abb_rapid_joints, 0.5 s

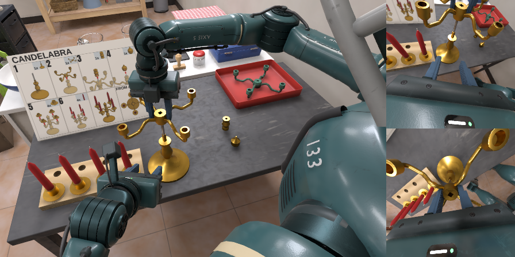R joints 97 5 -86 72 -85 96 -62, 489 32 222, 0 0 -100, -76 -65 0, 35. L joints 21 71 -29 138 70 -45 4, 397 151 186, 50 -65 -57, -79 -61 0, 44. Torso joints 385. Base. Camera 91 284 635, 52 -48 -71, -70 -72 -3
T_ROB_R: MoveAbsJ [96.5,4.9,-86.2,72.5,-85.2,96.3,-62.4], vmax, fine, tool0;
T_ROB_R: g_MoveTo 34.8;
T_ROB_L: MoveAbsJ [21.3,70.7,-28.5,138.2,70.2,-44.5,4.1], vmax, fine, tool0;
T_ROB_L: g_MoveTo 44.4;
Set_torso [385.4];
Set_base [0.0,0.0,0.0];

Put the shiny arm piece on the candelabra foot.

T_ROB_R: MoveAbsJ [95.5,5.1,-86.9,72.9,-86.0,95.2,-62.2], vmax, fine, tool0;
T_ROB_R: g_MoveTo 0.0;
T_ROB_L: MoveAbsJ [21.2,70.7,-28.5,138.3,70.2,-44.5,4.1], vmax, fine, tool0;
